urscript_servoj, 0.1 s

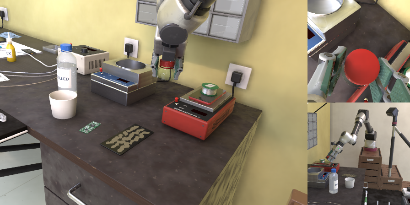R joints -74 48 87 -57 30 91, 611 637 153, 52 30 -80, 50 -87 0, 50. Camera -6 292 355, 78 47 -41, 56 -82 11
servoj([-1.2929, 0.8342, 1.5118, -0.9954, 0.5208, 1.5901])
rq_move(140)

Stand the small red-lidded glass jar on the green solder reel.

servoj([-1.2147, 0.7732, 1.6228, -1.0772, 0.4515, 1.6206])
rq_move(173)
